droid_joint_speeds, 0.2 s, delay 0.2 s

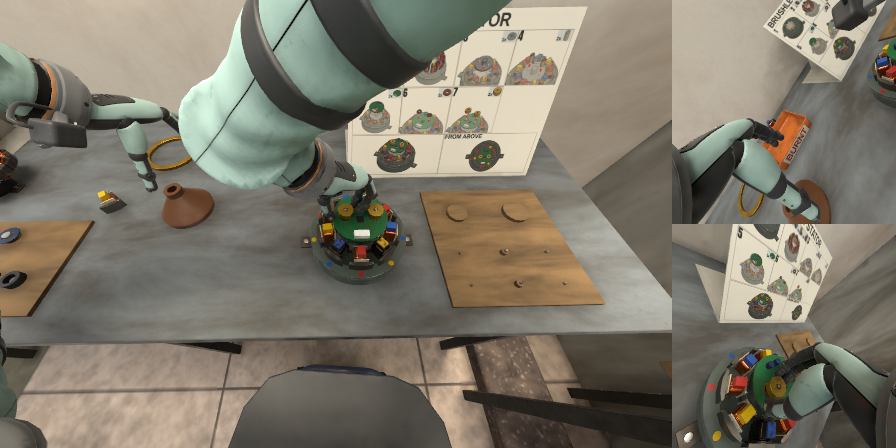R joints 162 18 -121 102 154 -90 173, 424 12 947, 0 0 -100, 47 -88 0, 30, tips 13 18 105, 20 60 106, 5 61 106. L joints 55 68 4 129 126 -134 89, 461 270 1003, 0 0 -100, -97 26 0, 81, tips 13 10 103, 18 -89 104, 3 -90 105. Torso joints 140. Base. Head 3 41. Camera 211 10 1233, 55 4 -84, 6 -100 -1

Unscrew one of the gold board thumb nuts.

[0.00, 0.00, 0.01, 0.00, -0.01, 0.00, -0.01, 0.71, 0.000, 0.022, 0.000, 0.000, -0.025, 0.000, 0.000, -0.021, 0.001, -0.01, 0.00, 0.01, 0.00, 0.00, 0.00, 0.00, 0.00, 0.000, 0.000, 0.000, 0.000, 0.000, 0.000, 0.000, 0.000, 0.000, 0.000, 0.000, 0.000, 0.00, 0.00, 0.00]
